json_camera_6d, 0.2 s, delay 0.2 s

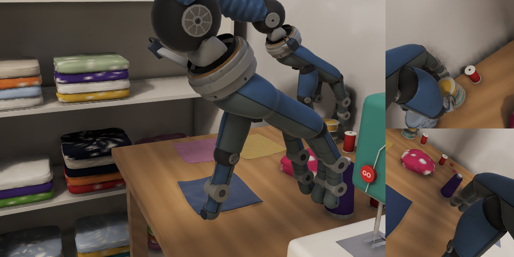R 113 106 627, 0 94 33, 93 -12 36, 154, tips 26 -17 196, 37 167 199, 7 168 200, -22 168 194. L 325 -18 1063, 0 94 34, -94 12 -31, 59, tips 29 -79 193, 37 -164 198, 7 -163 199, -19 -65 107. Camera 1157, 0 -94 -33
{"right": {"position": [0.113, 0.106, 0.627], "rotation": [-0.378, -0.305, 0.874, 0.926, -0.122, 0.358], "gripper": 0.154, "thumb": [0.026, -0.017, 0.196], "index": [0.037, 0.167, 0.199], "middle": [0.007, 0.168, 0.200], "ring": [-0.022, 0.168, 0.194]}, "left": {"position": [0.325, -0.018, 1.063], "rotation": [0.330, 0.318, -0.889, -0.944, 0.116, -0.309], "gripper": 0.059, "thumb": [0.029, -0.079, 0.193], "index": [0.037, -0.164, 0.198], "middle": [0.007, -0.163, 0.199], "ring": [-0.019, -0.065, 0.107]}}

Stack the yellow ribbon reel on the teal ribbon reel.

{"right": {"position": [0.113, 0.105, 0.626], "rotation": [-0.379, -0.305, 0.874, 0.926, -0.123, 0.358], "gripper": 0.154, "thumb": [0.026, -0.017, 0.196], "index": [0.037, 0.167, 0.199], "middle": [0.007, 0.168, 0.200], "ring": [-0.022, 0.168, 0.194]}, "left": {"position": [0.330, 0.003, 1.069], "rotation": [0.330, 0.317, -0.889, -0.944, 0.127, -0.305], "gripper": 0.044, "thumb": [0.030, -0.090, 0.188], "index": [0.036, -0.156, 0.200], "middle": [0.007, -0.159, 0.200], "ring": [-0.019, -0.065, 0.107]}}
